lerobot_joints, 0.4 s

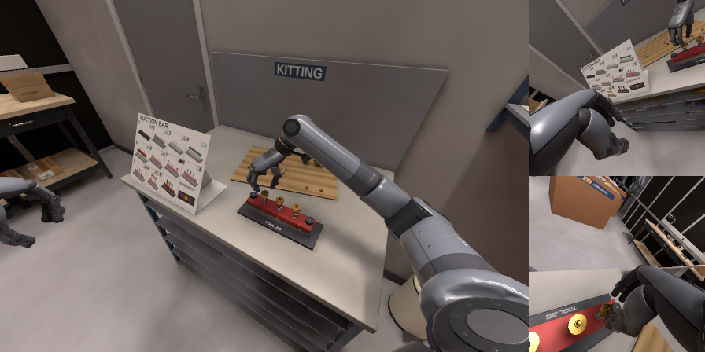R joints 45 49 -25 96 91 -85 -40, 591 -165 988, 0 1 -100, 14 99 1, 35, tips 17 21 123, 26 72 125, 6 72 125, -13 40 66. L joints 76 126 -60 142 105 -51 25, 450 300 1129, 0 0 -100, -96 29 0, 32, tips 17 -22 124, 26 -71 124, 6 -71 124, -13 -40 67. Torso joints 645. Base. Head -17 38. Camera 133 -25 1412, 75 -23 -62, -29 -96 0
{"right_j1.pos": 44.6, "right_j2.pos": 49.2, "right_j3.pos": -25.0, "right_j4.pos": 96.3, "right_j5.pos": 91.0, "right_j6.pos": -85.2, "right_j7.pos": -40.5, "right_grip.pos": 36, "right_thumb_x.pos": 17.2, "right_thumb_y.pos": 21.3, "right_thumb_z.pos": 123.4, "right_index_x.pos": 25.8, "right_index_y.pos": 72.2, "right_index_z.pos": 124.8, "right_middle_x.pos": 5.6, "right_middle_y.pos": 72.5, "right_middle_z.pos": 124.6, "right_ring_x.pos": -13.1, "right_ring_y.pos": 40.3, "right_ring_z.pos": 66.4, "left_j1.pos": 75.6, "left_j2.pos": 125.9, "left_j3.pos": -60.1, "left_j4.pos": 142.3, "left_j5.pos": 105.1, "left_j6.pos": -51.3, "left_j7.pos": 24.6, "left_grip.pos": 34, "left_thumb_x.pos": 16.6, "left_thumb_y.pos": -22.2, "left_thumb_z.pos": 123.6, "left_index_x.pos": 25.7, "left_index_y.pos": -70.8, "left_index_z.pos": 124.3, "left_middle_x.pos": 5.6, "left_middle_y.pos": -71.2, "left_middle_z.pos": 124.1, "left_ring_x.pos": -13.1, "left_ring_y.pos": -40.0, "left_ring_z.pos": 66.7, "t1.pos": 645.1, "forward.pos": 0.0, "left.pos": 0.0, "turn_left.pos": 0.0, "pan.pos": -16.9, "tilt.pos": 38.5}

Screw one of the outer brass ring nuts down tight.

{"right_j1.pos": 42.2, "right_j2.pos": 48.5, "right_j3.pos": -26.2, "right_j4.pos": 96.1, "right_j5.pos": 89.5, "right_j6.pos": -83.2, "right_j7.pos": -42.7, "right_grip.pos": 35, "right_thumb_x.pos": 17.2, "right_thumb_y.pos": 23.2, "right_thumb_z.pos": 122.9, "right_index_x.pos": 25.8, "right_index_y.pos": 70.2, "right_index_z.pos": 124.3, "right_middle_x.pos": 5.6, "right_middle_y.pos": 71.5, "right_middle_z.pos": 124.1, "right_ring_x.pos": -13.3, "right_ring_y.pos": 40.8, "right_ring_z.pos": 66.2, "left_j1.pos": 75.6, "left_j2.pos": 125.9, "left_j3.pos": -60.2, "left_j4.pos": 142.3, "left_j5.pos": 105.2, "left_j6.pos": -51.2, "left_j7.pos": 24.6, "left_grip.pos": 33, "left_thumb_x.pos": 16.8, "left_thumb_y.pos": -22.0, "left_thumb_z.pos": 123.6, "left_index_x.pos": 26.0, "left_index_y.pos": -70.7, "left_index_z.pos": 124.3, "left_middle_x.pos": 5.6, "left_middle_y.pos": -71.0, "left_middle_z.pos": 124.1, "left_ring_x.pos": -13.2, "left_ring_y.pos": -40.1, "left_ring_z.pos": 65.9, "t1.pos": 645.1, "forward.pos": 0.0, "left.pos": 0.0, "turn_left.pos": 0.0, "pan.pos": -16.9, "tilt.pos": 38.5}
